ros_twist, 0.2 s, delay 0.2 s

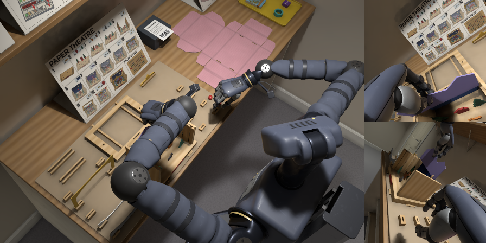R 399 -261 946, 20 37 -91, 44 79 42, 17, tips 14 24 124, 15 69 126, 6 43 74, -10 40 66, -21 39 60. L 514 2 1052, 4 3 -100, -99 -9 -4, 0, tips 15 -39 124, 24 -51 126, 7 -53 125, -10 -43 55, -22 -42 51. Base. Camera 83 539 2194, 27 -45 -85, -80 -60 7

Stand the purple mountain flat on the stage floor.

right_twist: {linear: {x: 0.000, y: 0.000, z: 0.000}, angular: {x: 0.00, y: 0.00, z: 0.00}}
right_gripper: {position: 0.017}
right_thumb: {thumb_x: 0.000, thumb_y: 0.000, thumb_z: 0.000}
right_index: {index_x: 0.000, index_y: 0.000, index_z: 0.000}
right_middle: {middle_x: 0.000, middle_y: 0.000, middle_z: 0.000}
right_ring: {ring_x: 0.000, ring_y: 0.000, ring_z: 0.000}
right_little: {little_x: 0.000, little_y: 0.000, little_z: 0.000}
left_twist: {linear: {x: -0.001, y: 0.004, z: -0.020}, angular: {x: -0.08, y: 0.02, z: 0.00}}
left_gripper: {position: 0.000}
left_thumb: {thumb_x: 0.000, thumb_y: 0.000, thumb_z: 0.000}
left_index: {index_x: 0.000, index_y: 0.000, index_z: 0.000}
left_middle: {middle_x: 0.000, middle_y: 0.000, middle_z: 0.000}
left_ring: {ring_x: 0.000, ring_y: 0.000, ring_z: 0.000}
left_little: {little_x: 0.000, little_y: 0.000, little_z: 0.000}
cmd_vel: {linear: {x: 0.000, y: 0.000}, angular: {z: 0.00}}
